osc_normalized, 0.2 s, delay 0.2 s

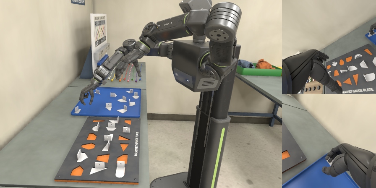R 610 -227 71, 4 16 -99, 100 2 5, 20, tips 13 23 105, 20 55 105, 5 56 105, -8 34 55, -18 32 50. L 459 117 324, 0 0 -100, -100 0 0, 81, tips 13 10 103, 18 -89 104, 3 -90 105, -11 -90 102, -24 -88 86. Base. Camera 705 960 571, -32 -88 -35, -94 33 4

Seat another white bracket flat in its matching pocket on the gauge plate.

[-0.062, -0.291, 0.002, -0.038, -0.001, 0.131, 0.50, 0.000, 0.000, 0.000, 0.000, 0.000, 0.000, 0.000, 0.000, 0.000, 0.000, 0.000, 0.000, 0.000, 0.000, 0.000, 0.000, -0.002, 0.000, 0.000, 0.000, 0.000, -1.00, 0.000, 0.000, 0.000, 0.000, 0.000, 0.000, 0.000, 0.000, 0.000, 0.000, 0.000, 0.000, 0.000, 0.000, 0.000, 0.000, 0.000, 0.000]
